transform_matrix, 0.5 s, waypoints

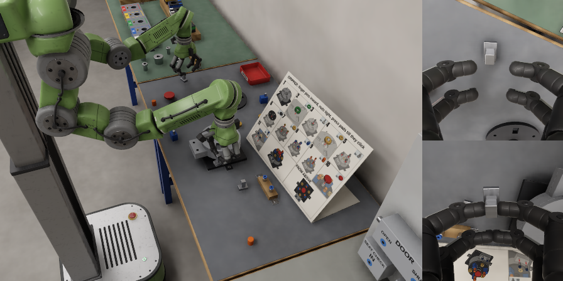R 462 -285 121, 1 0 -100, -18 98 0, 7, tips 18 -12 131, 18 11 131, -18 6 129, -18 -6 129. L 527 311 54, 0 0 -100, 94 33 0, 33, tips 19 25 131, 18 -25 131, -18 -25 131, -18 25 131. Base. Camera 134 -1057 1012, 25 67 -70, 94 -35 -1
right matrix: -0.983 -0.181 0.007 0.462 -0.181 0.983 -0.002 -0.285 -0.006 -0.004 -1.000 0.121; gripper: 0.007; thumb: 0.018 -0.012 0.131; index: 0.018 0.011 0.131; middle: -0.018 0.006 0.129; ring: -0.018 -0.006 0.129
left matrix: -0.333 0.943 0.001 0.527 0.943 0.333 -0.003 0.311 -0.003 0.000 -1.000 0.054; gripper: 0.033; thumb: 0.019 0.025 0.131; index: 0.018 -0.025 0.131; middle: -0.018 -0.025 0.131; ring: -0.018 0.025 0.131
base: 0.000 0.000 0.000

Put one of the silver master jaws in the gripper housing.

right matrix: -1.000 -0.025 0.005 0.553 -0.025 1.000 -0.001 -0.175 -0.005 -0.001 -1.000 0.132; gripper: 0.000; thumb: 0.018 -0.006 0.127; index: 0.018 0.001 0.125; middle: -0.018 -0.001 0.126; ring: -0.018 0.001 0.125
left gripper: 0.034; middle: -0.018 -0.024 0.131
